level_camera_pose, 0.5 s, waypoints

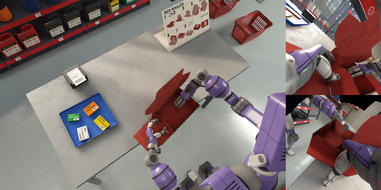R 344 1221 550, -3 100 -2, -72 -4 -70, 96, tips 15 -12 123, 21 104 125, 4 106 125, -12 107 122. L 178 1190 378, 69 17 70, 71 0 -70, 52, tips 15 -14 125, 21 -81 126, 4 -81 125, -12 -81 122. Base. Camera 1235, 5 90 43, 100 -6 0
R586805388497600498428496430096t500500500i500500500m500500500r500500500 L545798345569517570571500430052t500500500i500500500m500500500r500500500 B500500500

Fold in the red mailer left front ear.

R586808387500600500428500431096i500502500m498500501r500499500 L547798347569517570571499430051t500499499i499501499m500501500
